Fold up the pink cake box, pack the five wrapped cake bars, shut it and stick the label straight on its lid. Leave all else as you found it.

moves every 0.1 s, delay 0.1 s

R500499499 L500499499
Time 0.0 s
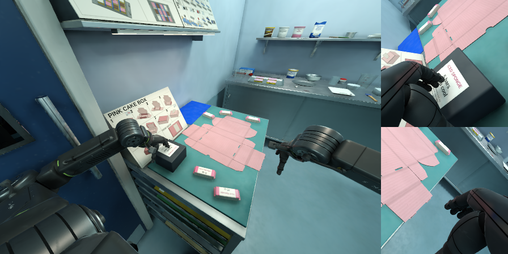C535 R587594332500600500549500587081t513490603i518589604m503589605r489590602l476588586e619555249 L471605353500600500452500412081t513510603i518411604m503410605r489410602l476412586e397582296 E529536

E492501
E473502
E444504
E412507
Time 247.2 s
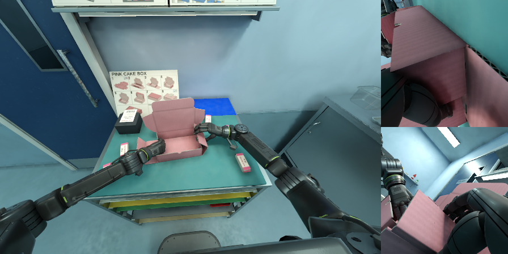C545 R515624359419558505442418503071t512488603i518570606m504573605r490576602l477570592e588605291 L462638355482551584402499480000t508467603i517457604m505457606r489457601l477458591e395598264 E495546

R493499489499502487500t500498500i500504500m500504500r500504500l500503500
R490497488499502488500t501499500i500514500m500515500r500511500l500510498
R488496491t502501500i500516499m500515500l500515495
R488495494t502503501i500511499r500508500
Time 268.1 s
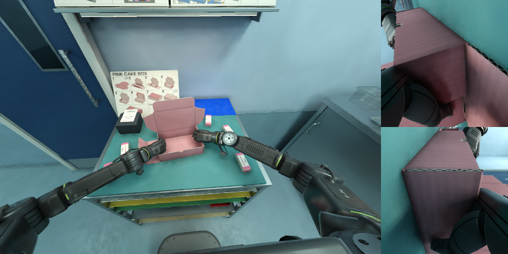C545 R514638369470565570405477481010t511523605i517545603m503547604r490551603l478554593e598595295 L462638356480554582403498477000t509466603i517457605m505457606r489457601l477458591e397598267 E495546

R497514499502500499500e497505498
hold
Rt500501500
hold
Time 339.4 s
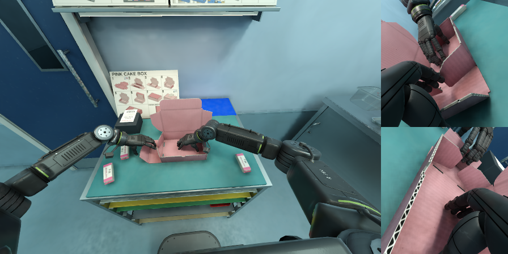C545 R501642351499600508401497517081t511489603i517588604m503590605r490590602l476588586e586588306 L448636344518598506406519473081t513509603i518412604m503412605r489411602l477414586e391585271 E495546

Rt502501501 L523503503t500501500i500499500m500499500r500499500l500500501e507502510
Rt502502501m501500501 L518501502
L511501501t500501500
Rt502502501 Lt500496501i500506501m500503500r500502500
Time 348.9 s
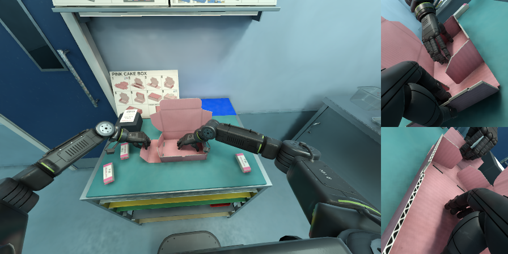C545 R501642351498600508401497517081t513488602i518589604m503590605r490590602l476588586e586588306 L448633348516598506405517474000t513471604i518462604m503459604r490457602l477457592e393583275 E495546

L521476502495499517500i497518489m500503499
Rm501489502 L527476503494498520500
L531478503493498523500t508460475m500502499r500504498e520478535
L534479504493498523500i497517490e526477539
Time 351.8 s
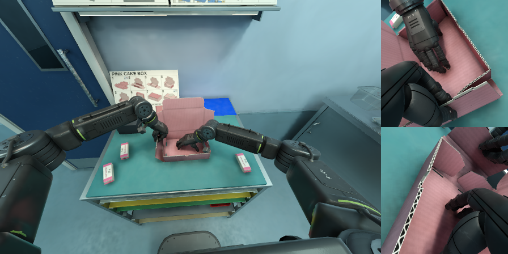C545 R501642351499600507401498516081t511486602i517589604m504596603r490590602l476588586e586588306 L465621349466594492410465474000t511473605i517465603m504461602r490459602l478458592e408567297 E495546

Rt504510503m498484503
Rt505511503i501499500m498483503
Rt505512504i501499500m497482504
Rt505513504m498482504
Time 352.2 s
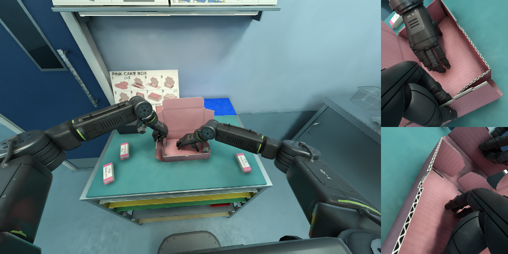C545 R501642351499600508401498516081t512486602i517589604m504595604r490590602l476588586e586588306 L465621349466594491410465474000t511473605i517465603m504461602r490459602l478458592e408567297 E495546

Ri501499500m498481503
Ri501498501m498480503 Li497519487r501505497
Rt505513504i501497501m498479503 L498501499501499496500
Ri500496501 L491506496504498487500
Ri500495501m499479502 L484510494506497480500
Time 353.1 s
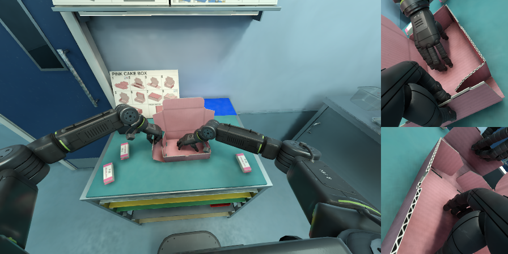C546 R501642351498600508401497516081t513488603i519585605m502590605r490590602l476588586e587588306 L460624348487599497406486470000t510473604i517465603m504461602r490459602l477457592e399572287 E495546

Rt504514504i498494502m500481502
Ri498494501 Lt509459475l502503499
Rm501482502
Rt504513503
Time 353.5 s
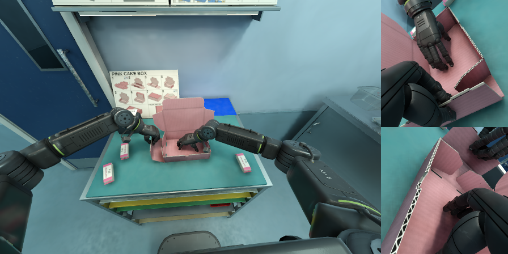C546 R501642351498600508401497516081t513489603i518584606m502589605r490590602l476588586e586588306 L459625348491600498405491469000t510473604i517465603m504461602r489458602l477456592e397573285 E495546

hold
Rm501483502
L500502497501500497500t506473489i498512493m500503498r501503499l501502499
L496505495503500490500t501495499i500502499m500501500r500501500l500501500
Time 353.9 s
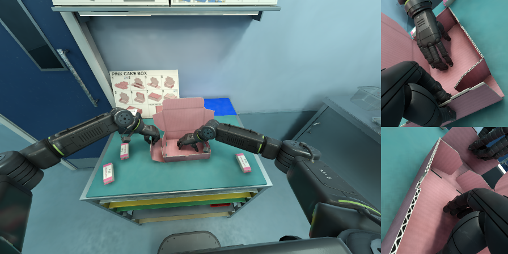C546 R501642351498600508401497516081t513489603i517583606m503588605r490590602l476588586e586588306 L459625348492600499405492469000t510473604i517465603m504461602r489458602l477456592e397573285 E495546

Rt503513503m501484502 L492508492505500483500t500501500i500499500m500499500r500499500l500499500
Rt503512503 L489510490506500479500t500501500i500499501m500498500r500498500l500498500
Rt503511503m501484502 L487510490507500479500t502499499m500500499r500499500l501499500
Ri500495501 L490511493505500485500t502499499m500499500r500499500l500499500
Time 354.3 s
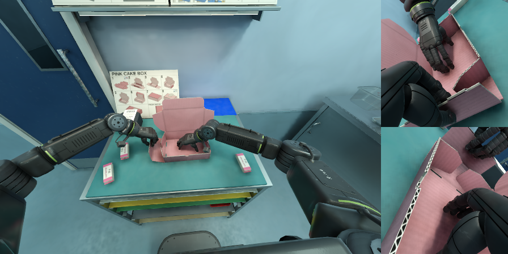C546 R501642351498600508401497516081t513489603i517583606m503589605r490590602l476588586e586588306 L457627346509600504405509470002t509476605i517463604m504460602r489457602l477454593e392578277 E495546

Rt503510502 L493514496504500489500t502504499i500492500m500493501r500493500l501495499
Rt502509502m502485502 L498520497503500490500t503509500i500478501m500486502r500487500l499487499e500513490
Ri500494501 L501524498504500487500t503503500i500482501m500490502r500492500l500494500
Rt502509502 L503522499505499485500t502504501i500486501m500489502r500491500l500491500
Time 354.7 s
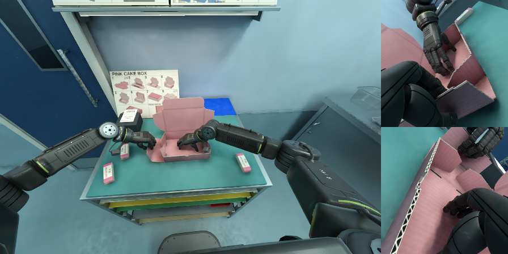C545 R501642351498600508401497517081t513489603i517583606m503588605r490590602l476588586e586588306 L455631345521597508407522471012t511479604i518455604m504453603r489450602l478449592e391581273 E495546

Rt502508502m501486502 L505518499505499485500l500495500
Rt502507501 L507513500504500486500t500507500i500493500m499489500r500490500l500491500
Rt502506501 L509509501503500489500t500511499i500489500m499486500r500489500l500488500
Rt501505501m502487502 L513506501502500493500t500514499i500486500m500485500r500485500l500485499
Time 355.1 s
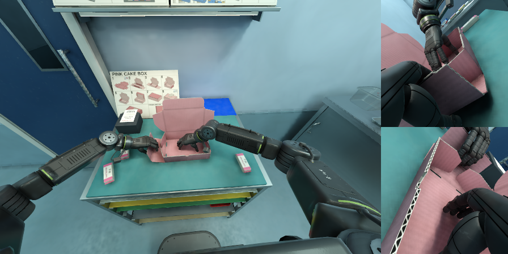C545 R501642351498600508401496517081t513489603i517582606m503588606r490590602l476588586e586588306 L457637345538592513413540472033t513485605i518439605m504439605r489438602l477437592e393589269 E495546

Ri500494501 L517503501t500509500
L520499502t500504500m500495500
Ri500494501 L519496502500500502500i500497500l500500501
Rt501505501m502488502 L517493502499500506500l500501500
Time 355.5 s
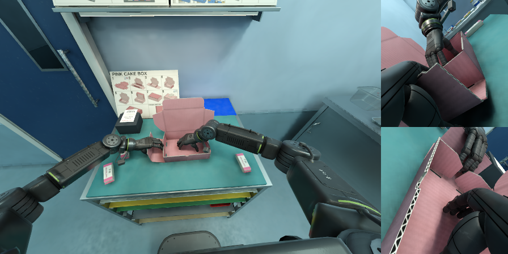C545 R501642351498600508401497517081t513489603i517582606m503588606r490590602l476588586e586588306 L461638345542590514414544473056t512496604i518428605m504427605r489426602l477425591e394591270 E495546

L515491502497500510500l499500500
L513491501496500512500l500499500
L514490501495500515500t501497501l499497499e500476521
Rm502489502 L516489501493500522500
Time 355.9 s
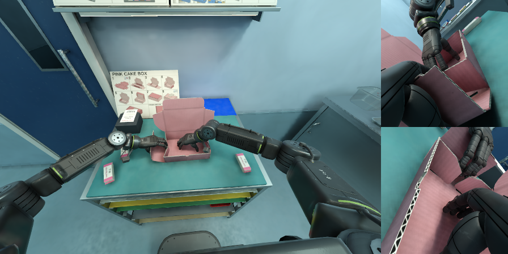C545 R501642352498600508402496517081t513489603i517582606m503588606r490590602l476588586e586588306 L465636345534593512411536472059t512498604i518426605m503426605r489426602l477427592e395588274 E495546

L517489502492500526500t501495501
Rt500505501 L516491503493499522500t502494501
Ri499494501m501490501 L512493502495499516500
L508495502t502495500l501502501
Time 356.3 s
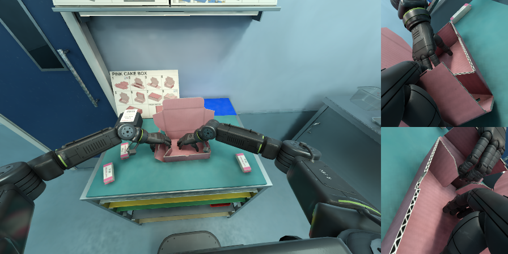C545 R501642351498600508402496517081t513489602i518582606m504588606r490590602l476588586e586588306 L469633346511599505405512470058t512497604i518426605m503426605r489426602l477424591e397579283 E495546

Lt502495500
Ll501501500
Rm502491502 Ll500499500
hold
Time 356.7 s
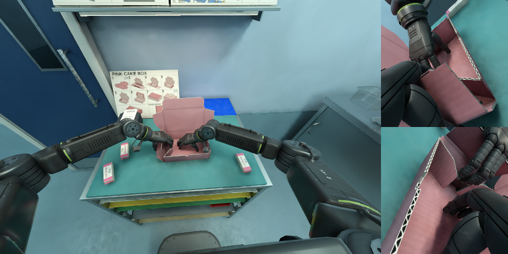C545 R501642351498600508402497517081t513489602i517582606m503588605r490590602l476588586e586588306 L470632346504600503405505470056t513495605i518426605m503426605r489426602l478426592e398577286 E495546

Rm502492502 Ll499497499
Ll499497499
Lt500497500
Ri500493501m502493501 Ll499497499
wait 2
Lr500499499
Rm502494502
hold
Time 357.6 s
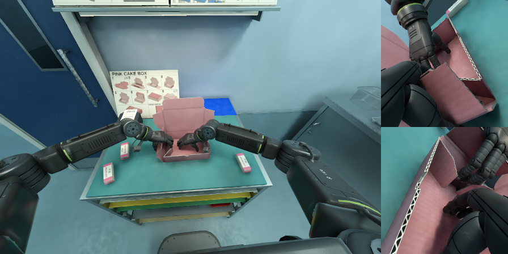C545 R501642351498600508402497517081t513489602i517582606m503588605r490590602l476588586e586588306 L471632346504600503405505470056t513495604i518426605m503426605r490426602l477424591e398577286 E495546

Ri500493502
L501500500r500500501l499499500
Rm501495501
Lt500498500
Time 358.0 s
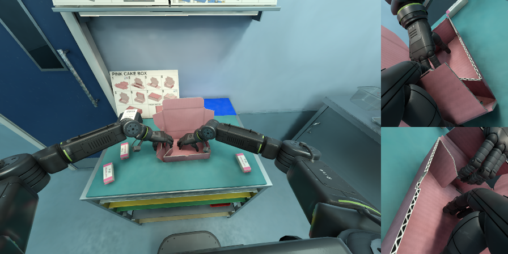C545 R501642351498600508402497517081t513489603i517582606m504588606r490590602l476588586e586588306 L470632346504600503405505469056t513495604i518426605m503426605r490425602l476423591e398577286 E495546

Ri501495500 Lr500501500
Ri501496500 Ll500501500
Ri501497500m501496501
Rt499504501 Ll501501500
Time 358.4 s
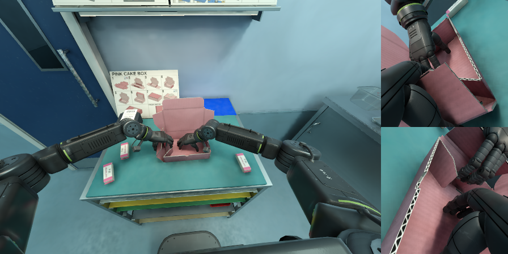C545 R501642351498600508402497517081t513489603i517582606m504589605r490590602l476588586e586588306 L470632346504600503405505469056t513495604i518426605m503426605r490426602l476424591e398577285 E495546

Ri501495501 Ll501501500
Ll501500500
Ri500494501 Lt499498501i500500501
Rm501497501
Ri500493502 Ll500501501
Lt500497500r500503500l500503501
Lt501489500i500504500m500503500r500505500l500505501
Lt502478497i500510499m500506499
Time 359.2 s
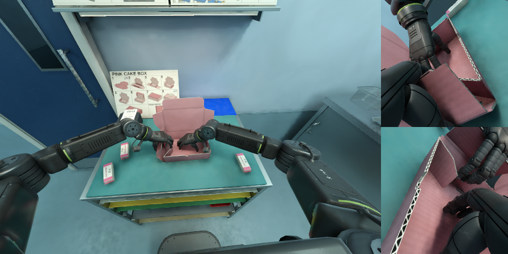C545 R501642351498600507402497517081t513490603i517582606m504589605r490590602l476588586e586588306 L470632346504600502405505469057t512495605i517426606m503426605r490427602l477426592e398577286 E495546

Ri501494500 Lt502469494i500515498m500508499
Ri501495500m501498501 Lt501478496i500508499m500504499l499499500
Rt500504500 Lt501484497i500505499m500506500r500504500
Ri501494501 Lt500490499i500498501m500503501r500507500
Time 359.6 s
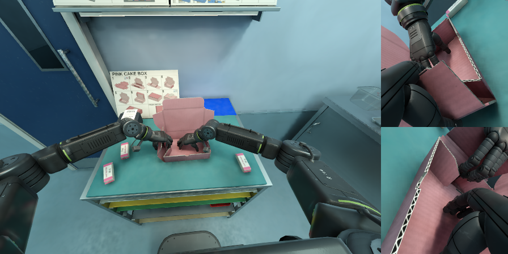C545 R501642352498600508402497517081t513489603i517583605m504589605r490590602l476588586e586588307 L470631346504600503405505470037t513486604i517439605m503433604r490431602l477428592e398576286 E495546

Lt500494500i500496501m500501501l501499500
Ri501493502 Lt500495499r500503500
Lt500496499i500496500m500498500
Ri501492502m500498502 Lt500497500i500497500l500499500
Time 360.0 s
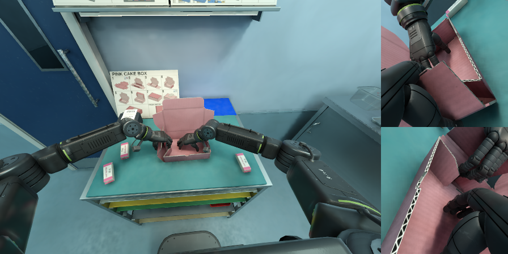C545 R501642352499600508402497517081t513490602i517583605m504589605r490590602l476588586e586588307 L470631346504600503405504470040t513489605i517437605m503436605r490437602l477427592e398576286 E495546

Lt500497500i500497500m500498500
Lt500497500i500497500l500499500
Ri501493501m500498501 Lt500497500l500499500
hold
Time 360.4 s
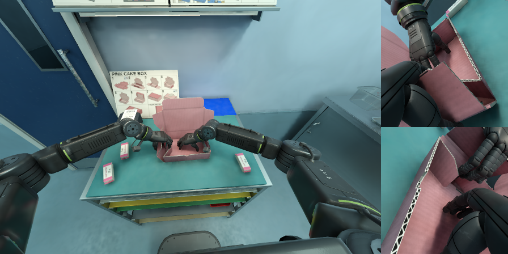C545 R501642352498600508402497517081t513490602i518582606m504589606r490590602l476588586e586588307 L470632346504600503405505470045t512491604i517433605m503433605r490437602l477425592e398576286 E495546

Ri501494501 Lt500497500
hold
Lt500497500
Li500499500
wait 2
Ri500493501
Lm500499500
hold
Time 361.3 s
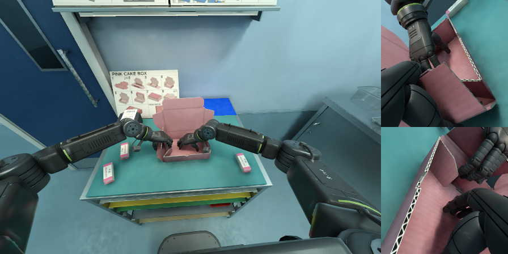C545 R501642351498600508402497517081t513490602i517582606m503589605r490590602l476588586e586588307 L470632346504600503405505470047t512493604i517433605m503433605r490437602l477425592e398576286 E495546

hold
hold
hold
Rm500499501
Rm500499500
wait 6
L502499500502500494500
L504496500504500487500t501497500i501499500
L505493499507500476500t501500500i501496500m500497500r500496500l500498499
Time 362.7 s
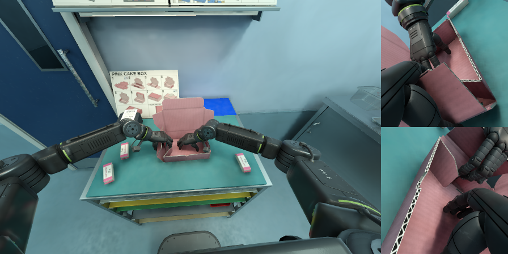C545 R501642351498600507401497517081t513490602i517583606m503590605r490590602l476588586e586588307 L471631346507600503405507470048t512493604i517433605m503432605r490437602l477425592e398577285 E495546

L505490499510500468500t501499500r500494500l500499500
L504488499512500463500t501505500i500491500m500491500r500486500l500497499
Ri501493502 L503487500512500462500t502499500i500497500m500496500r500492500l500499500
L502487501512499463500t503502501i500493500m500492500r500490500l500496498
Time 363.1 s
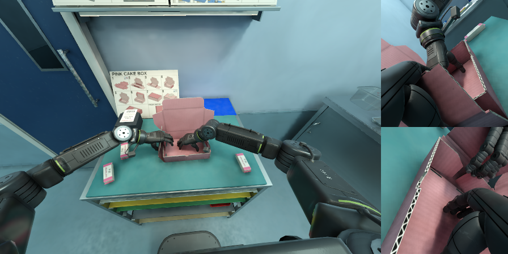C545 R501642351498600507401497517081t513490602i517583606m503590605r490590602l476588586e586588306 L474627346543589514415545474063t510501604i518425605m503425605r490425602l477423591e396588275 E495546

L502488501511499467500t503499501i500496500m500496500r500496500l500496498
L504490502508499474500t503504501i500491500m500491500r500491500l500491496e515532483
Ri501494501m500499501 L506492502506499481500t503506499i500490499m500489500r500489500l500491495e513522490
Ri501495501
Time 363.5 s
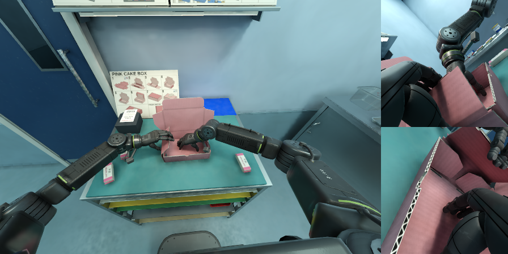C545 R501642351498600507401497517081t513490602i517582606m503590605r490590602l476588586e586588307 L475623346568570522433571480081t512509604i518415605m503416605r489415603l477414587e399599269 E495546

Ri501496501 Ll500498499
Lt503499500
Ri501497501 Lt502498501
Ri502498500 Lt502497501
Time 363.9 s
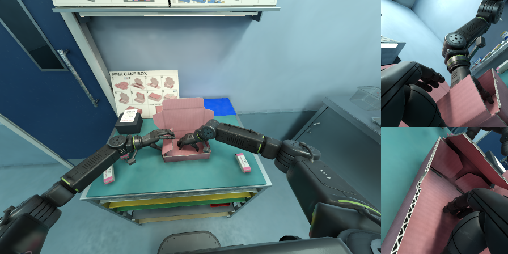C545 R501642352498600507402497517081t513490602i517582606m503590605r490590602l476588586e586588307 L476622346571567524436574481081t513513602i518412605m503411605r489411603l477413586e400600268 E495546

Ri502499500 Lt502496501
Ri501501499
Ri501503499 Lt502496501
Ri501504499 Lt501496501
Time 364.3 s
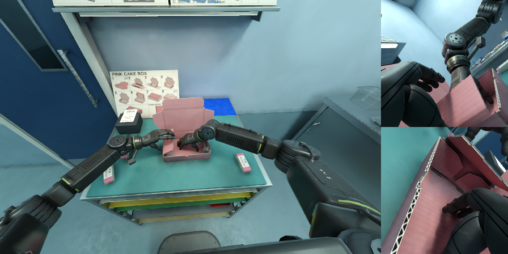C545 R501642351499600507402497517081t513490602i518582606m503590605r490590602l476588586e586588307 L476622346571567524436574481081t513511603i518412605m503411605r489411603l477412586e400600268 E495546

Ri501506498 Lt501495501
Ri501506498
Ri501507498
Ri501508497
Ri501508497
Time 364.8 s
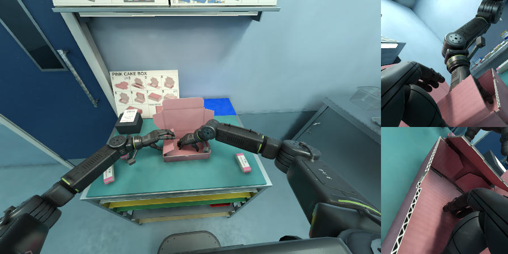C545 R501642351499600508402498517081t513490602i518586605m503590605r490590602l476588586e586588307 L476622346571567524436574481081t513510603i518412605m503411605r489411603l477412586e400600268 E495546

Ri500506498
hold
Ri499502499 Lt501496500
Ri499499501
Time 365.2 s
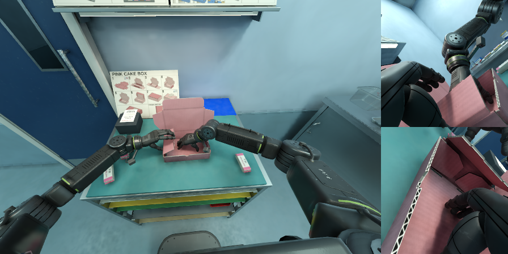C545 R501642351499600508401498517081t513490602i518590604m503590605r490590602l476588586e586588307 L476622346571567524436574481081t513509603i518412605m503411605r489411603l477412586e400600268 E495546

hold
hold
Rt501503501 Lt500497501
Rm500498502
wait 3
Lt501495501
hold
hold
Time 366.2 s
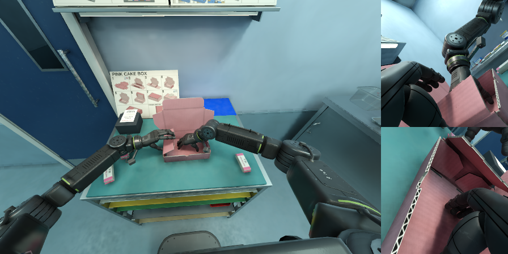C545 R501642352499600508401498517081t513490602i518590604m503590605r490590602l476588586e586588307 L476622346571567523436574481081t513509603i518412605m503411605r489411603l477412586e401600268 E495546

hold
Rm501498501
hold
hold
Lt500496501
Rt501504501
hold
Rm500498502
hold
hold
hold
hold
hold
hold
Rm500499502
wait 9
Rt500503500
hold
Rt500504500
Rt501504501
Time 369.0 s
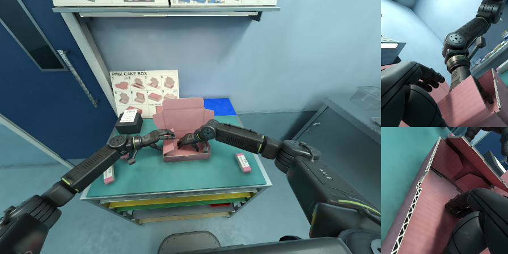C545 R501642352498600508401497517081t513490602i518590604m503590606r490590602l476588586e586588307 L476622346571567524436574481081t513509603i518412605m503411605r489411603l477412586e400600268 E495546

Rm501498501
L502500501500500499500t500494502i500502500m500501500l500501500
L499498500502500494500t500493502i500507501m500505500r500504500l500503502
L496495500504500488500t500493502i500507501e513519490
L494494500504500486500t500494501i500506500m500505500r500504500e516523488
L495495500504500488500i500505500m500505500r500504500l500503501e516521490
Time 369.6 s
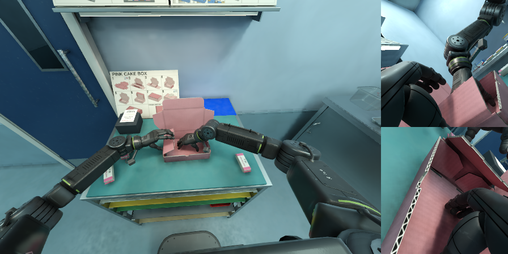C545 R501642352499600508402497517081t513490602i518590604m504590605r490590602l476588586e586588307 L476622346574563524440578482081t513510603i518418605m503415605r490414603l476414587e402602267 E495546

L497497501503500491500i500504500m500505500l500504502e513516493
Rm500498501 L498498501502500493500t500496501i500505500m500505500r500504500l500502501
Li500505500m500505500r500504500l500502501
L501499502500500498500i500505500m500505500r500504500l500502501
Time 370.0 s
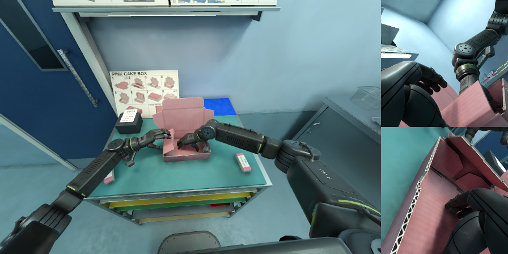C545 R501642352499600508402498517081t513490602i518590604m504590605r490590602l476588586e586588307 L474619346581553527449585485072t513508603i518425605m503422605r490419603l477418589e406608264 E495546

L501500502500500500500i500505500m500505500r500504500
L502500503499500501500i500505500m500505500r500504500l500502501
L502501503499500502500i500505500m500505500r500504500l500504501
L502501503i500505500m500505500r500504500l500504502
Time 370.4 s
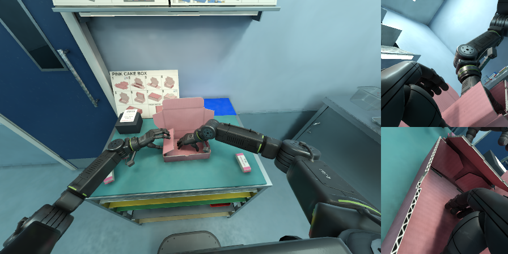C545 R501642352499600508401498517081t513490602i518590604m503590605r490590602l476588586e586588307 L474619347581552526450585485067t513509603i518430605m503427605r490424603l477420590e406608265 E495546

Rm500498502 L505502504497500509500i500505500m500505500r500504500l500503501
L510504507494500518500i500505500m500505500r500504500l500507501
L514508509492500528500i500505500m500505500r500505500
L516513511490499534500i500505500m500505500r500505500l500505500
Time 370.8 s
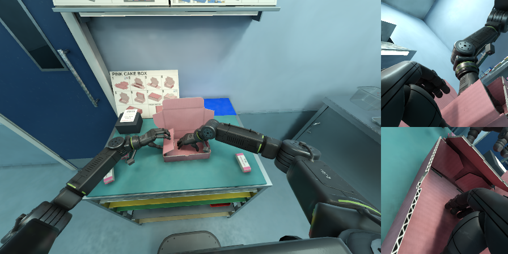C545 R501642352499600508401498517081t512490602i518590604m503590605r490590602l476588586e586588307 L475620348574563524440578481061t514509603i518437605m503434605r490429603l477428592e403603269 E495546

Rm501498502 L515517511490499534500i500505500m500505500r500505500l500504500
L513520511491499531500i500505500m500505500r500505500l500504500
L509520510494499523500i500505500m500505500r500505500l500505500
L506519508496499514500i500505500m500505500r500506500l500504500
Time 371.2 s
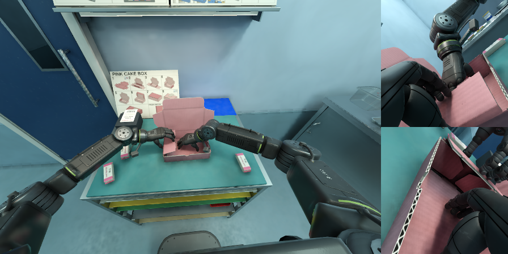C545 R501642352499600508401497517081t512490602i518590604m503590605r490590602l476588586e586588307 L478625350550585516419553475056t514510603i518443605m503440605r490435603l477433592e401594277 E495546

L503517507i500506500m500505500r500506500l500504500
L502515505i499500500m500505500r500506500l500505500
L501512504501500499500i500499500m500505500r500506500l500505500
L502508503501500499500m500503500r500506500l500505500
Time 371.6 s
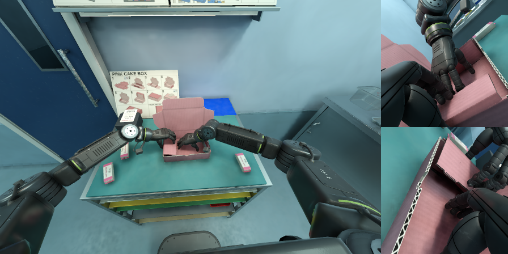C545 R501642352499600508401497517081t513490602i518590604m503590605r490590602l476588586e586588307 L479630352539591513413541472051t513510603i518448606m503446605r490442603l477438592e403592281 E495546

L502505502t500489502i500505499m500500499r500509500l500509500
Rm501498501 Lt500485503i500507498l500509500
hold
Lt500487503r500503499
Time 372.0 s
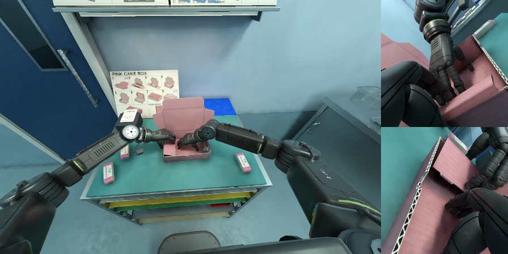C545 R501642352499600508401497517081t513490602i518590604m503590605r490590602l476588586e586588307 L479632353539591514413542473048t513509603i518450605m503447604r490450603l476448592e403592281 E495546

Rt502504501 Li500501500m500501500r500503499
hold
hold
hold
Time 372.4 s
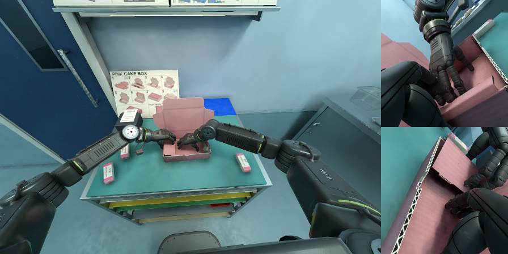C545 R501642352499600508402498517081t513490602i518590604m503590605r490590602l476588586e586588307 L479632353539591514413542473046t513509604i518453604m503448604r489451603l477451592e403592281 E495546

hold
hold
hold
hold
Rm502498502
hold
hold
Rt502504501
hold
hold
Rt503504501
hold
Rm501498502
hold
hold
hold
hold
Rm501498501
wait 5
Rm500498501
hold
hold
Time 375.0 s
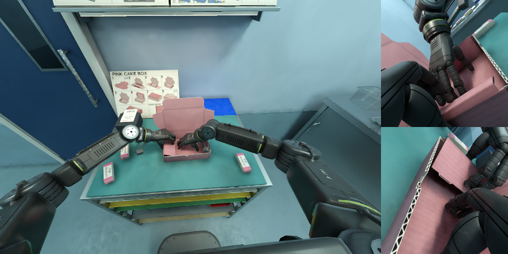C545 R501642352499600508401497517081t513490603i518590604m503590605r490590602l476588586e586588307 L479632353539591514413541473046t513509604i518453604m503448604r489452603l477451592e403592281 E495546

hold
hold
hold
hold
hold
hold
hold
hold
Rm501497502
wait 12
Rm501498502
hold
hold
hold
hold
L502502500499500502500
L502502500498500504500
L500503501497500507500
L499505501497500510500
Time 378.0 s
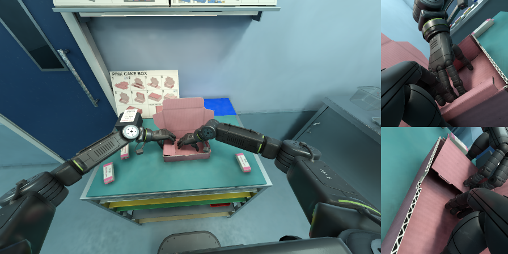C545 R501642352499600508401497517081t513490603i518590604m504590605r490590602l476588586e586588307 L478632352536592513412539472045t512508604i518453604m503448604r489452603l477451592e403591282 E495546

L497506502496500512500
L496507502496499514500
L495507502495499514500
L494506502495500515500t500492501
